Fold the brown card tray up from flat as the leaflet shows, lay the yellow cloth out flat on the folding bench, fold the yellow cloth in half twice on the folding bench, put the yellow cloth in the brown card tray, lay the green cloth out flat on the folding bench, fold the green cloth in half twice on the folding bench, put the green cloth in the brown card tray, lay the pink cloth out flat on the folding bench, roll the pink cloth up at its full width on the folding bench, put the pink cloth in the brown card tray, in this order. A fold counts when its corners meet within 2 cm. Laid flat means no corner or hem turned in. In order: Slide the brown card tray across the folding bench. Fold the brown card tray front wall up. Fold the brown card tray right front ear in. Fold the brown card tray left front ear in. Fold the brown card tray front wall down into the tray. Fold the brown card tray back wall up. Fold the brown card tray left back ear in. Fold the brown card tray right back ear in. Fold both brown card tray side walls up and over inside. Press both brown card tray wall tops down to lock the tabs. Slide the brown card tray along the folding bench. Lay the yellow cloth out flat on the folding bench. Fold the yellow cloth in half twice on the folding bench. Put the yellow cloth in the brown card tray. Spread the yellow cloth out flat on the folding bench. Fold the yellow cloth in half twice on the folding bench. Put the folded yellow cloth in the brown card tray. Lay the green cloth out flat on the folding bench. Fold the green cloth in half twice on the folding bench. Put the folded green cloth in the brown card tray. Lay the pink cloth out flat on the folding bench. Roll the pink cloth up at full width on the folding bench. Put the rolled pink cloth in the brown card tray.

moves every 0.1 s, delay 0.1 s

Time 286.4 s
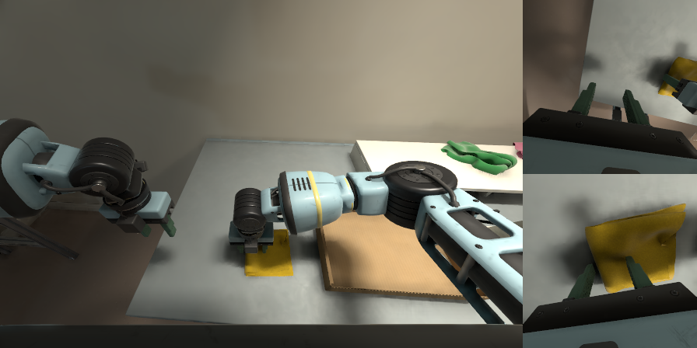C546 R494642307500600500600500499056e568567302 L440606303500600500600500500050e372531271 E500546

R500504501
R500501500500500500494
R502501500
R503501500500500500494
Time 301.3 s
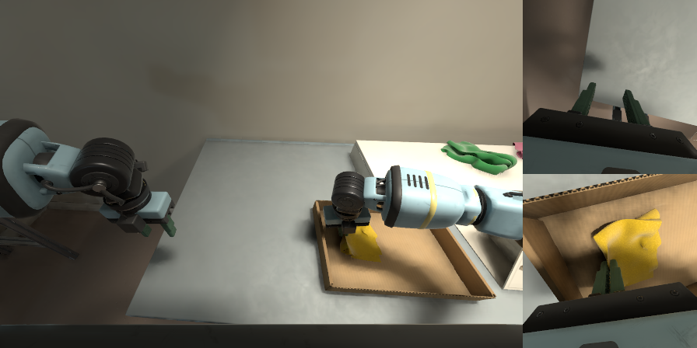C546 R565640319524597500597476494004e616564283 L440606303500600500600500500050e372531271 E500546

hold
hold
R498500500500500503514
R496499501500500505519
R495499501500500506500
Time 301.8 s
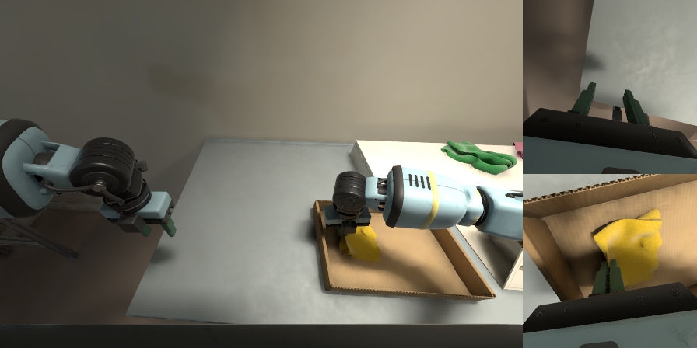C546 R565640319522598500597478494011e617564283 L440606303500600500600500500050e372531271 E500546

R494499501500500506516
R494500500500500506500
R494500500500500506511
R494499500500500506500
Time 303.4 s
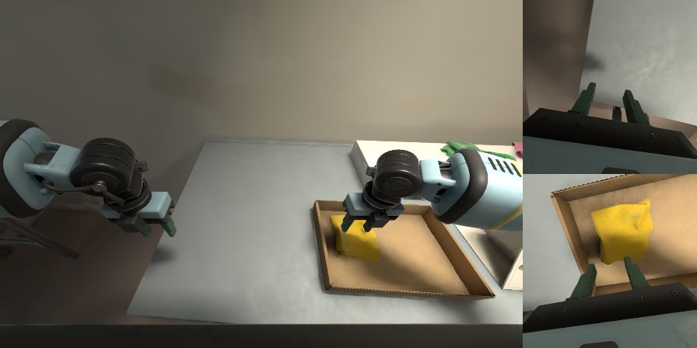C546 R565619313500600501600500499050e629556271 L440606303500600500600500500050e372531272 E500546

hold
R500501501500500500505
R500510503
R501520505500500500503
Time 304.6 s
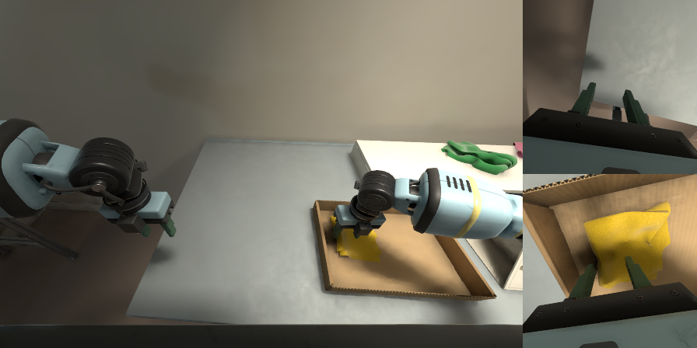C546 R565638317500600500600500499054e626563274 L440606303500600500600500500050e372531271 E500546

R500513499
R500512500500500500505
R500507500500500500505
R500502500500500500491
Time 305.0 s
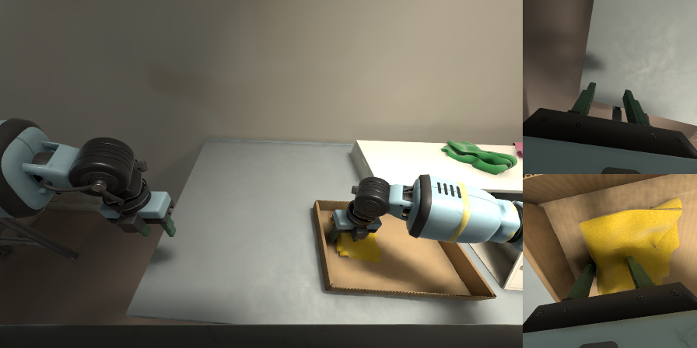C546 R565643317500600500600500499059e625565274 L440606303500600500600500500050e372531271 E500546

R501502500
R502502500500500501494
R502502500
R502502499500500500493
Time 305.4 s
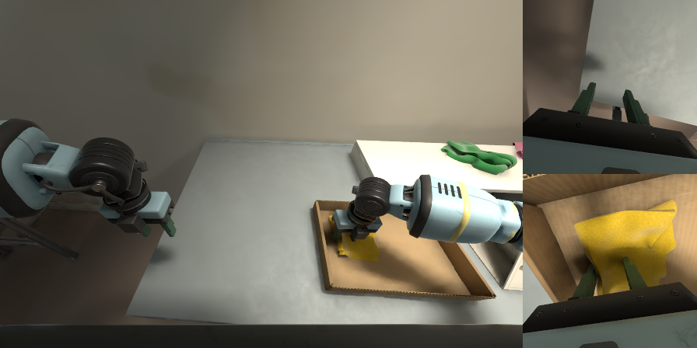C546 R566643317500600500600500499045e625565274 L440606303500600500600500500050e372531271 E500546

R503502500
R502502500500500501494
R503502500
R502502500500500501495
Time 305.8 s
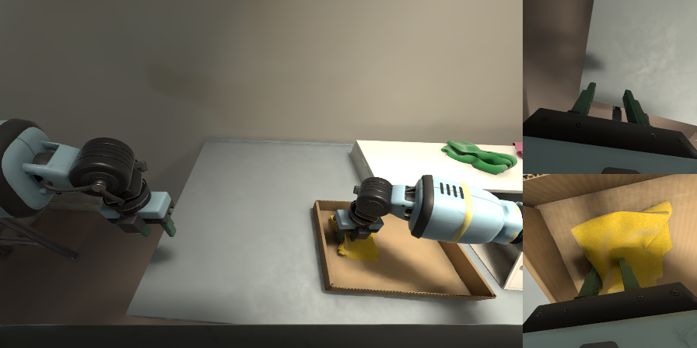C546 R567643317500600500600500499033e626565273 L440606303500600500600500500050e372531271 E500546

R503502500
R503502500500500500494
R503502500
R502502500500500500494
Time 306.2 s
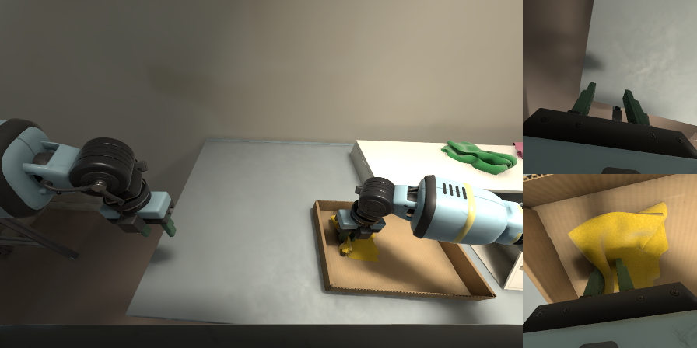C546 R568643317500600500600500499022e626565272 L440606303500600500600500500050e372531271 E500546

R503502500
R502502500500500501494
R503502499
R503502499500500500495
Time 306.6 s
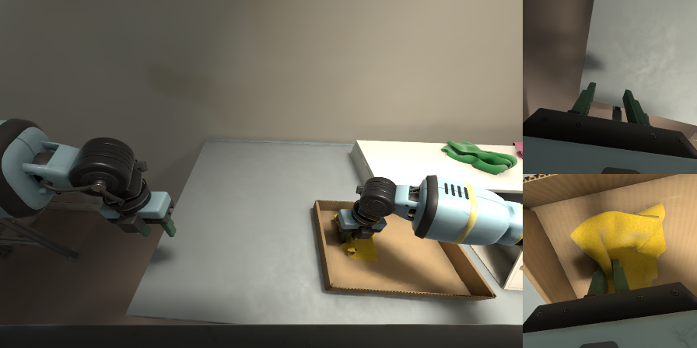C546 R569643317500600500600500499013e627565272 L440606303500600500600500500050e372531271 E500546

R503503499
R504503500500500500495
R504503500499500500495
R504503500
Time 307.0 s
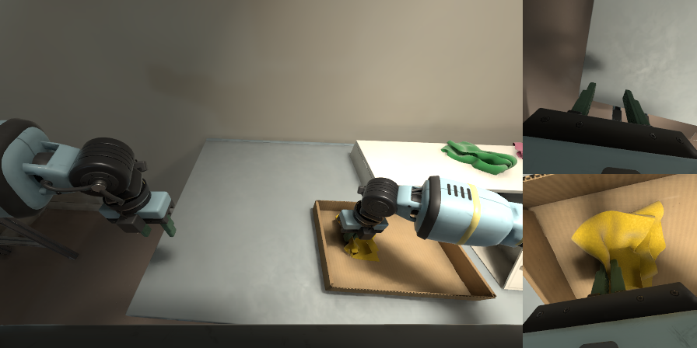C546 R570643317500600501600500499006e628565271 L440606303500600500600500500050e372531271 E500546

hold
hold
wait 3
R502491499
R502480499
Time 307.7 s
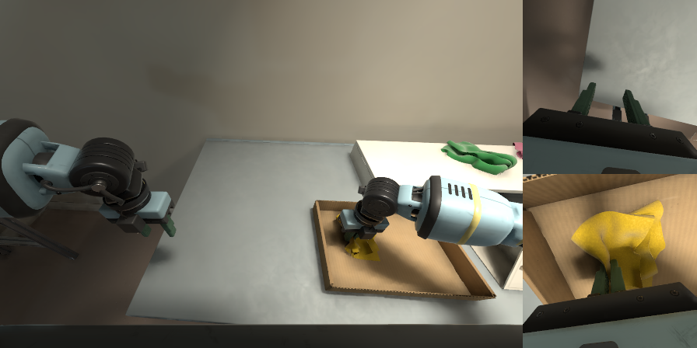C546 R570643317500600500600500499005e628565271 L440606303500600500600500500050e372531272 E500546

R501475500
R502475499e505487498
R502474498e505486497
R501474498500500500500
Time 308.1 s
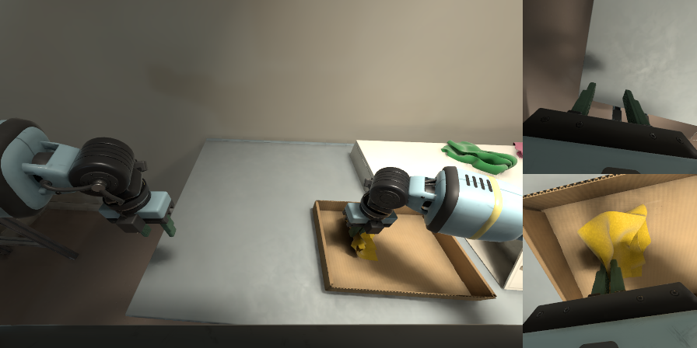C546 R571633316500600500600500499005e630560270 L440606303500600500600500500050e372531271 E500546

R499474499
R496475498500501500500
R496474499500502500500
R497473499500502500500
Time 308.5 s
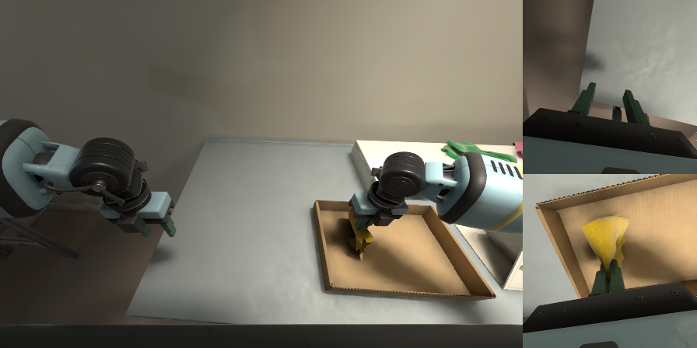C546 R570622315500600501600500498005e631556269 L440606303500600500600500500050e372531271 E500546

R496473499500502500500
R495473499
R495474498499501500500
R496476498499502500500e499488503
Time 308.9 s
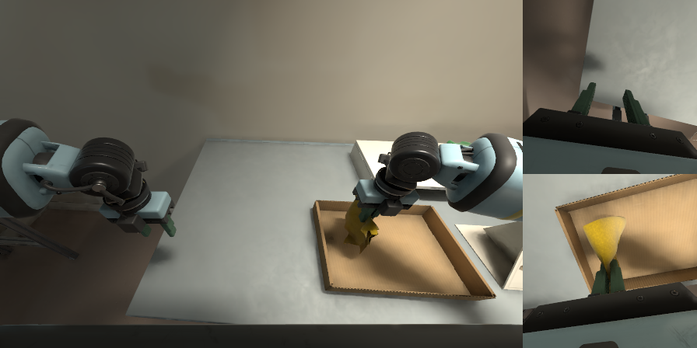C546 R569609315500600501600501496005e631552269 L440606303500600500600500500050e372531271 E500546

R498485499
hold
hold
hold
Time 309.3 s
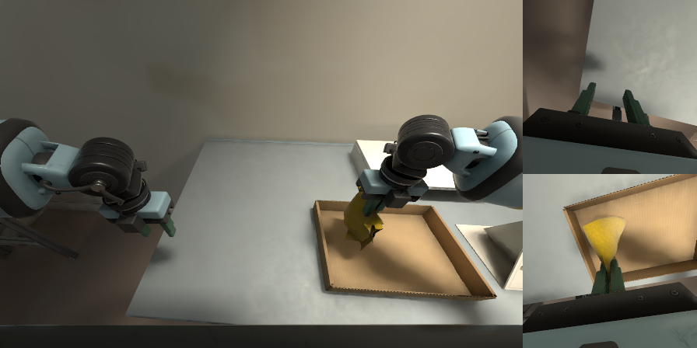C546 R568602314500600500600500494005e631548270 L440606303500600500600500500050e372531271 E500546

R500500500
hold
hold
hold
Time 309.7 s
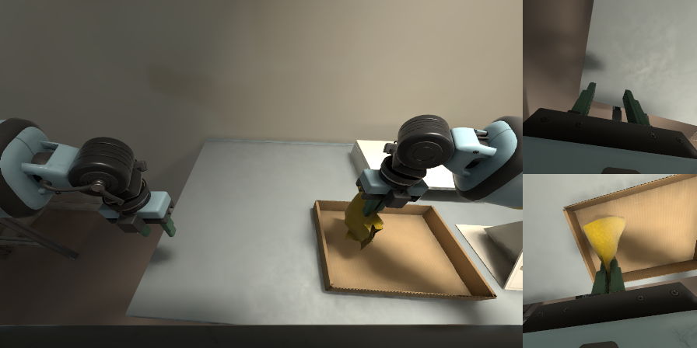C546 R568602314500600500600500494005e631548270 L440606303500600500600500500050e372531271 E500546

hold
hold
hold
hold
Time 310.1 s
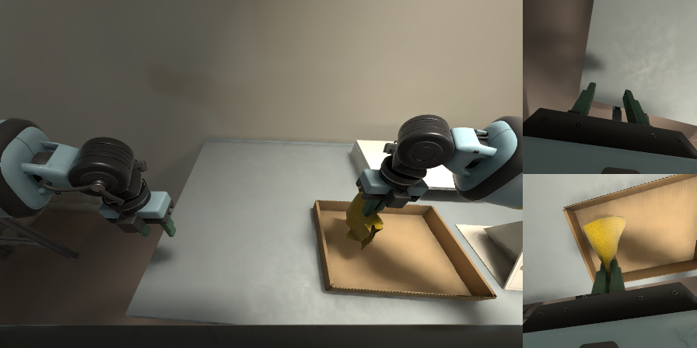C546 R568602314500600500600500494005e631548270 L440606303500600500600500500050e372531271 E500546

hold
hold
hold
R498505500500500505500
R496510500500500511500
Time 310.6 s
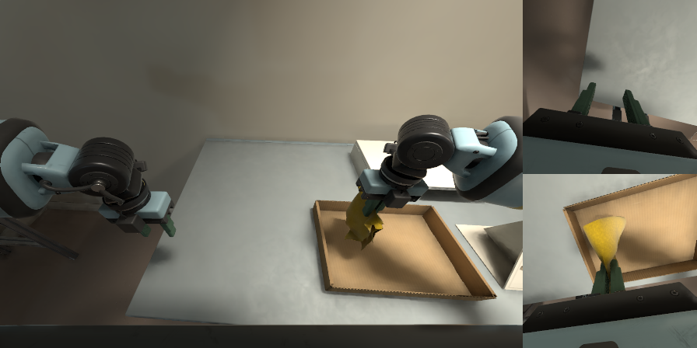C546 R568602314500600500600500494005e631548270 L440606303500600500600500500050e372531271 E500546

R495512500501500514500
R496512499501500514500
R509512499500500511500
R522513499500500508500
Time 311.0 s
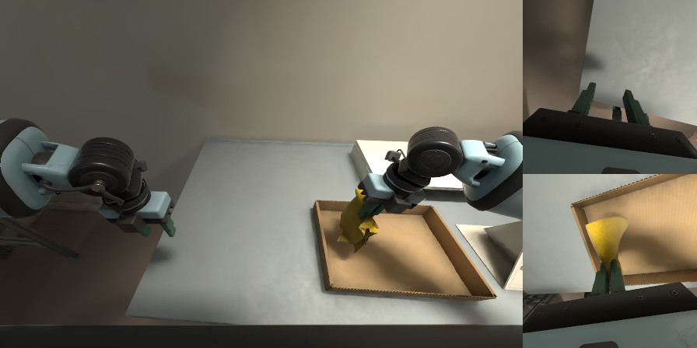C546 R566607314481598501598519494005e635552264 L440606303500600500600500500050e372531271 E500546

R528513499500500506500
R529512500500500506500
R529512500500500506500
R528513499500500505500
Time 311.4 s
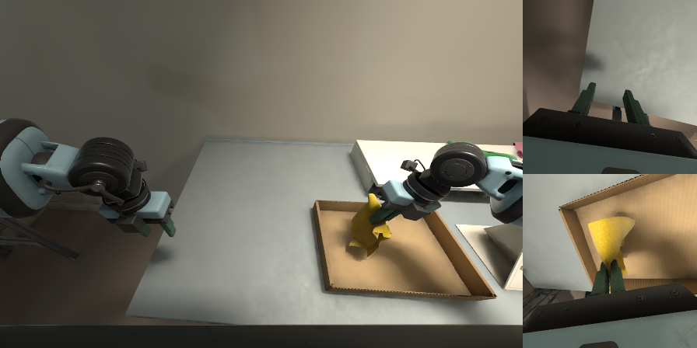C546 R577613314470595501595530494005e640553253 L440606303500600500600500500050e372531271 E500546

R529513499
R530513499
R530514499
R529515498
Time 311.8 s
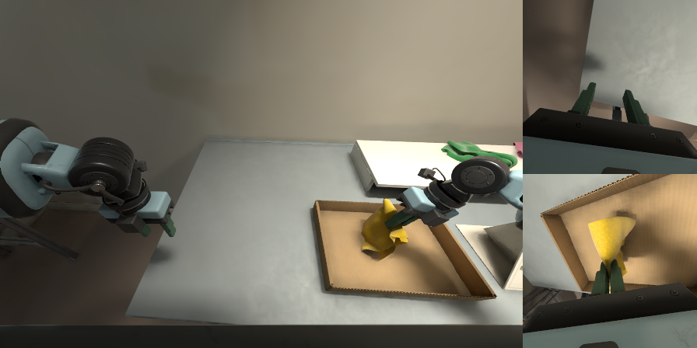C546 R590619314466594500594534494005e643553246 L440606303500600500600500500050e372531271 E500546

R529515497
R527513498
R517508499
R505503500
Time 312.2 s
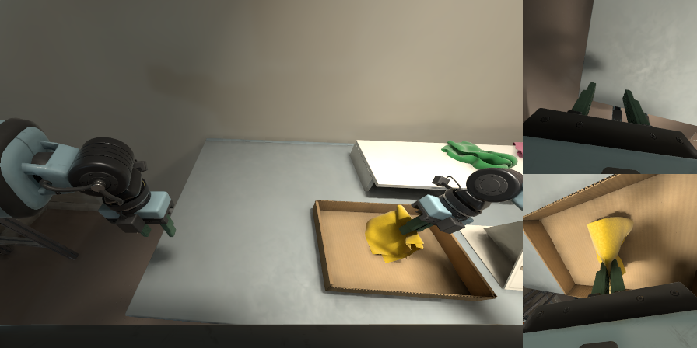C546 R603625313466594500594534494005e644553241 L440606303500600500600500500050e372531271 E500546

hold
hold
hold
R500500500500500501500
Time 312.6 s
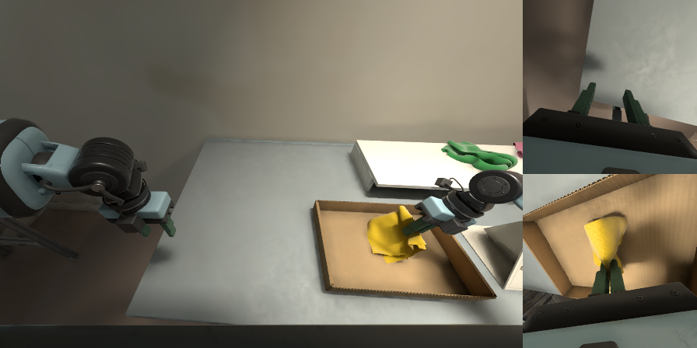C546 R604626313466594501594534494005e644553241 L440606303500600500600500500050e372531271 E500546

hold
hold
hold
R494488500500500496500 L505498502497495496503
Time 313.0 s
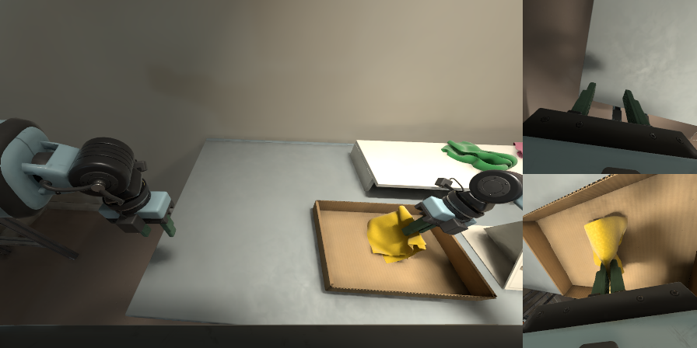C546 R604626313465594501594535494005e644553241 L440606303500600500600500500050e372531271 E500546

R488476501500500492500 L511497503494490492497
R486471501500500491500e499492507 L512497504493488491500
R486471501499500491500 L512497504493488491500
R487471501500500491500 L513497504493489491500
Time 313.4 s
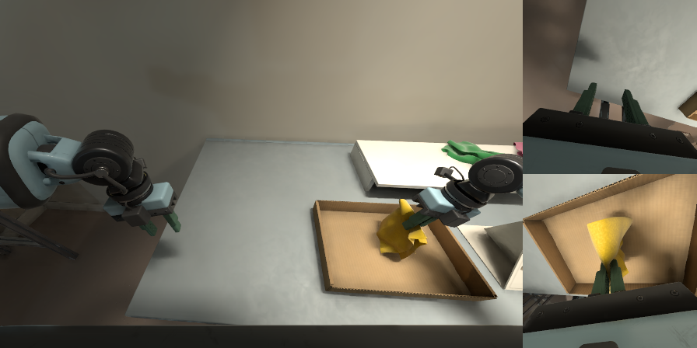C546 R599616313476597501597524494005e644551242 L444604304511599492598490515047e372531271 E500546

R487471501500500491500 L513497504493489491497
R482472502499502492500 L513497504493488491500
R476473503499504494500 L512496504493488491500
R473474503499505494500 L512496504494488491500e500502500
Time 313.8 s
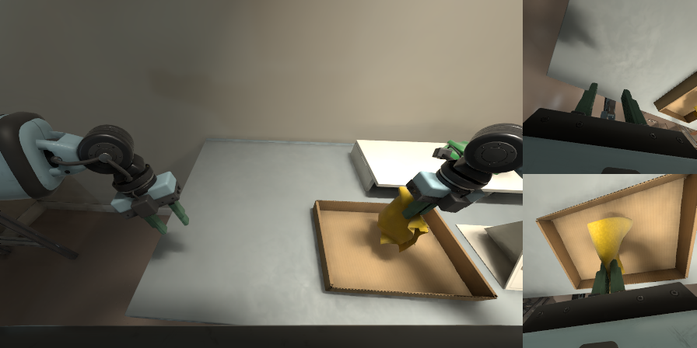C546 R592603313489599500599511492005e642549248 L450603306527595485592480533044e372534272 E500546

R473473503499505494500 L513496505494488491497
R474472504500505494500 L513496505493489491507
R474473506500506495500 L512496505493489491500
R474481507499509497500 L513496505493488491500
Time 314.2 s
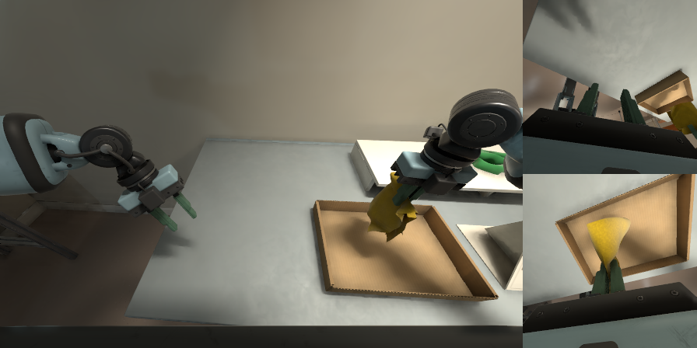C546 R580590315498600501599502484005e637546260 L456600308542589481581472551041e372535272 E500546

R475488508499512499500e484492523 L513496505493488491497
R477492509500513500500e485492520 L513497505494488491507
R478493510501513500500 L512496505494488491500
R477493509500513500500 L512498504493488491500
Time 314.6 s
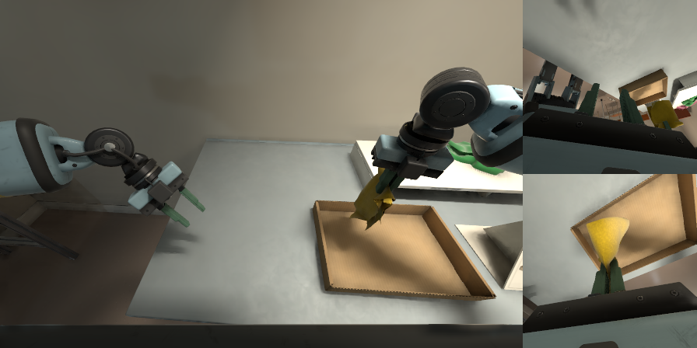C546 R569586319500600500594500466005e630543271 L461600310557580482566468568038e372538272 E500546

R477489509500513501500 L512495506494488490497
R477491509500514500500 L512496506493489491500
R477491509500514500500 L512495506493489491500
R477491509500513500500 L512494506494488491500
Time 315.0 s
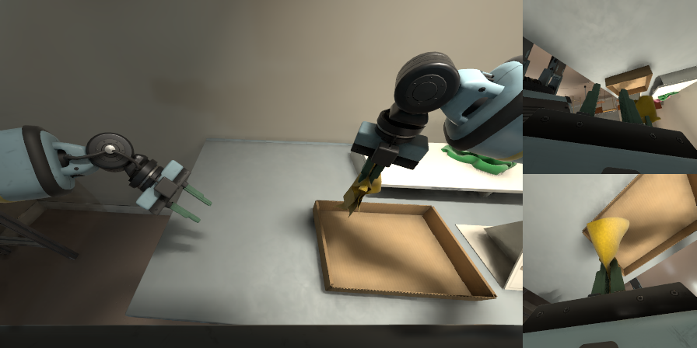C546 R559581323500600500585500447005e623541280 L467597313570570485548469582035e371542272 E500546

R476491509500513500500 L512495506493488491497
R476491508501513500500 L512495506493488491500
R476490509501513500500 L512496507493488491500
R477490508500513500500 L512495507494488491500
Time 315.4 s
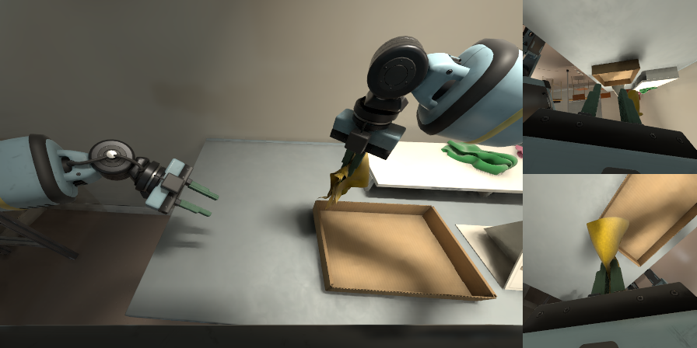C546 R549577327500600500573500431005e614539287 L472595316581558493528473592032e370545271 E500546

R477490508500513501500e480490512 L513495507494488490497
R477490508500514501500 L512495507493489490507
R477490509500514500500 L511495507493489491500
R476491510500513500500 L511495507494488491500
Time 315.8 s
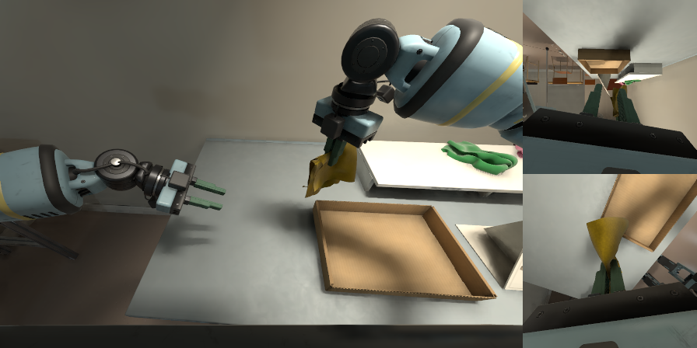C546 R538573331500600500556500417005e605535293 L477593319589546502508480598029e370549271 E500546

R476491510500513500500 L511495507494488491497
R476491509500513500500 L510495507493488491507
R476491509501513500500 L510495507493488491507
R476492509501513500500 L510495508493488491500
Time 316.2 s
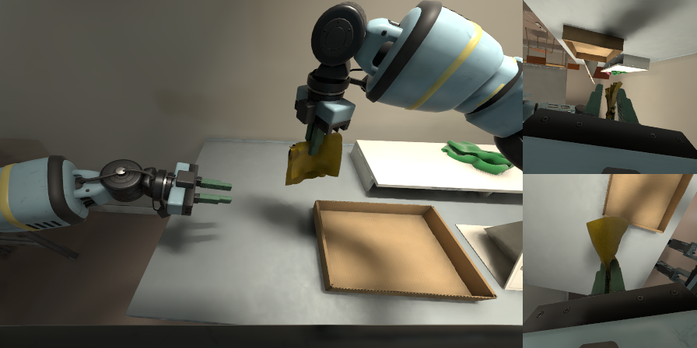C546 R527569335500600500539500408005e594532297 L482591322593534515487491599025e370553270 E500546

R478493508500512500500 L510496507494489492500
R487495505500507500500 L506497504497494495500
L502499501499498498500
hold
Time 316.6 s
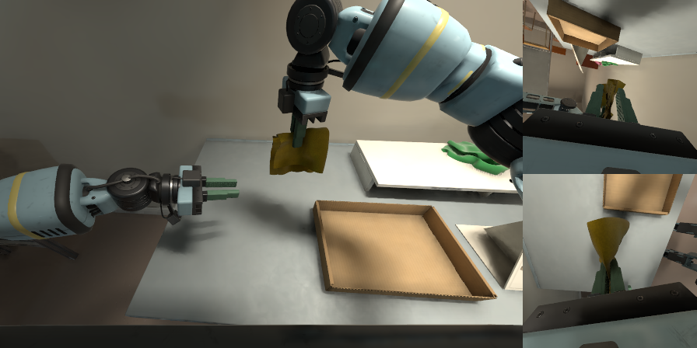C546 R520566338500600500525500403005e585530300 L485589324593526524475500597024e371556271 E500546

hold
R500500500500501500500
hold
hold
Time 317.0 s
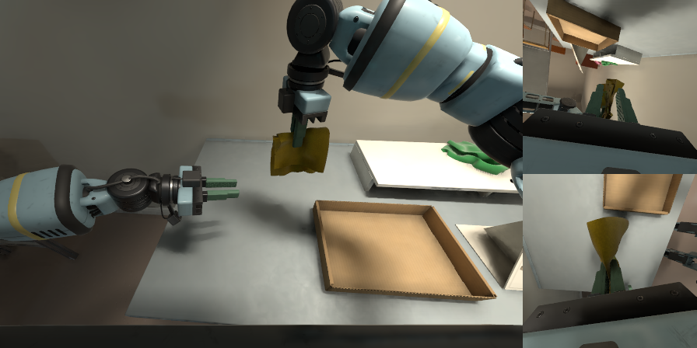C546 R520566338500600500525500403005e585530300 L485590324593526525474500597024e371557271 E500546

hold
hold
hold
hold
